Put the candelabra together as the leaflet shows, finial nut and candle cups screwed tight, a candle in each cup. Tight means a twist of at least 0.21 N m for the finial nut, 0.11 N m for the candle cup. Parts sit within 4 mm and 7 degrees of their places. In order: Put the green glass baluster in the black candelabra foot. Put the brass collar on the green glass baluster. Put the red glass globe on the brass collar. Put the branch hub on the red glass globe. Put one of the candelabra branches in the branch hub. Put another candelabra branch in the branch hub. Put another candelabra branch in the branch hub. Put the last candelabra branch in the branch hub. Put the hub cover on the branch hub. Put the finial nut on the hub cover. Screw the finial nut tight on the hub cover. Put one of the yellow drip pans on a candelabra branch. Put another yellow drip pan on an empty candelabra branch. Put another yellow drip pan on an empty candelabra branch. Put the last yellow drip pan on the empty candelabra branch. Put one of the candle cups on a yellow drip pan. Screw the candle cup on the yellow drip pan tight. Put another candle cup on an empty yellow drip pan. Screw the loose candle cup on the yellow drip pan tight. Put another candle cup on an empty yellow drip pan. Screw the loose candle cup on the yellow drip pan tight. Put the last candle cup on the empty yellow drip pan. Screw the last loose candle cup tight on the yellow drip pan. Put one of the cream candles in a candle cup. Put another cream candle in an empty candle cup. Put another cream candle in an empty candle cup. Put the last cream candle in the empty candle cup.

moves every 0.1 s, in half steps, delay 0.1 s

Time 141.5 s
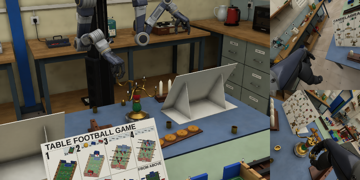C522 R473638638499600498589500454015t515531624i524560625m506562626r490543556l478542551e416610713 L578607758500600500404500530043t515493624i515413626m506456574r490460566l479461560e509614751

R499506503500492500500
hold
hold
R500500504
R500504506500502500500
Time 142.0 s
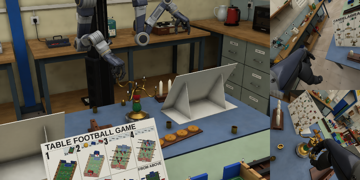C522 R473639639499600498592501460015t515531624i524560625m506562626r490543556l478542551e416611713 L578607758500600500404500530043t515493624i515413626m506456574r490460566l479461560e509614751

R500506506
R499508503
R497506499
R497504499
R497502499
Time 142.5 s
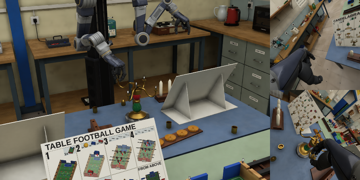C522 R473641639498600498591501459015t515531624i524560625m506562626r490543556l478542551e415610714 L578607758500600500404500530043t515493624i515413626m506456574r490460566l479461560e509614751

R498502501
R500500504
R500500506
R500502504
hold
